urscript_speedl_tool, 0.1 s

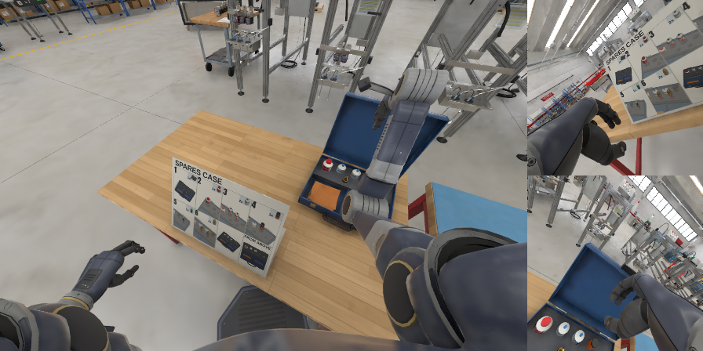R 382 354 504, 10 98 17, 50 -20 85, 26, tips 15 26 124, 24 67 125, 6 67 125, -10 40 66, -21 39 60. L -369 552 121, 3 91 42, -7 42 -90, 31, tips 15 -24 124, 23 -69 125, 7 -70 125, -10 -40 66, -21 -39 59. Base. Head -8 52. Camera 690, 0 79 61, 100 0 0

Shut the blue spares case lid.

speedl(in_tool([-0.023, 0.083, -0.050, 0.00, 0.00, 0.00]), a=5) # right
rq_move(186) # right
set_thumb([0.000, 0.000, 0.000]) # right
set_index([0.000, 0.000, 0.000]) # right
set_middle([0.000, 0.000, 0.000]) # right
set_ring([0.000, 0.000, 0.000]) # right
set_little([0.000, 0.000, 0.000]) # right
speedl(in_tool([0.000, 0.000, 0.000, 0.00, 0.00, 0.00]), a=5) # left
rq_move(173) # left
set_thumb([0.000, 0.000, 0.000]) # left
set_index([0.000, 0.000, 0.000]) # left
set_middle([0.000, 0.000, 0.000]) # left
set_ring([0.000, 0.000, 0.000]) # left
set_little([0.000, 0.000, 0.000]) # left
set_base([0.000, 0.000, 0.00])
set_head([0.00, 0.00])
